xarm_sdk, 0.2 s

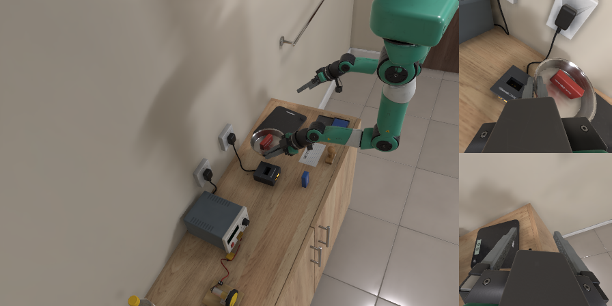R 444 -94 893, 71 17 -69, -19 -89 -42, 80. L 395 328 893, 73 31 -61, 60 -73 33, 6. Base. Camera -195 1094 2075, 47 -45 -76, -81 -56 -17
right.set_servo_cartesian([443.6, -94.3, 892.7, -148.8, -36.7, -32.2])
right.set_gripper_position(850)
left.set_servo_cartesian([395.2, 327.9, 893.2, 151.7, -46.0, 60.3])
left.set_gripper_position(68)
base.move(0.0, 0.0, 0.0)

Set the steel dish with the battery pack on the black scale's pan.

right.set_servo_cartesian([444.0, -94.1, 892.8, -148.6, -36.6, -32.2])
left.set_servo_cartesian([418.0, 258.6, 894.2, 150.5, -45.5, 53.2])
left.set_gripper_position(0)
base.move(-0.1, -0.1, 0.0)
